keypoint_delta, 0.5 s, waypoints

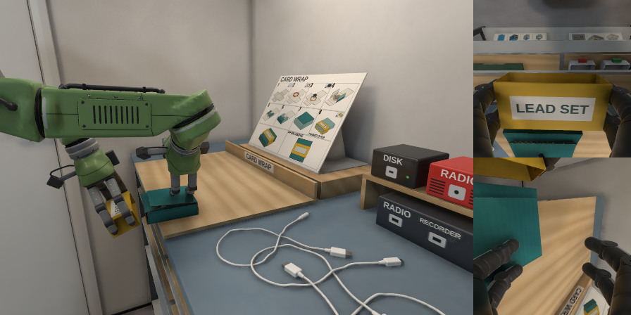R -149 212 654, -30 62 73, -23 -79 57, 79, tips 19 -47 146, 18 48 146, -18 48 146, -18 -48 146. L -270 283 594, 30 94 13, -39 -1 92, 118, tips 18 68 147, 18 -66 147, -18 -66 147, -18 67 147. Base. Camera 308, -1 27 96, 100 3 0

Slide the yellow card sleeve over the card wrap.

R500500500501504497499497502t499498500i500500500m500499500r500499500 L500511488515498489503495516t500494502i500510502m500511502r500488502 B500500500
